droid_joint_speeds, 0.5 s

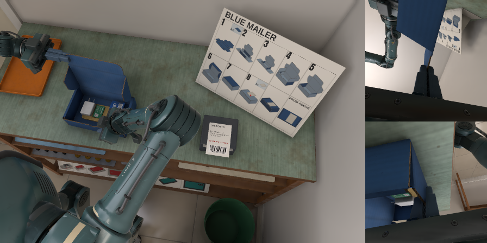R joints 104 9 -145 104 15 8 63, 366 34 42, -9 61 -79, -97 -23 -6, 3. L joints 88 65 -118 95 22 52 54, 480 181 230, 23 -97 0, 97 23 -4, 2. Torso joints 416. Base. Camera 146 -380 984, 36 17 -92, 44 -90 1

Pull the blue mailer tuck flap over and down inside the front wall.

[0.00, 0.00, 0.00, 0.00, 0.00, 0.00, 0.00, 1.00, -0.04, 0.04, 0.04, 0.07, -0.02, -0.03, -0.17, 1.00, 0.000, 0.000, 0.000, 0.000]
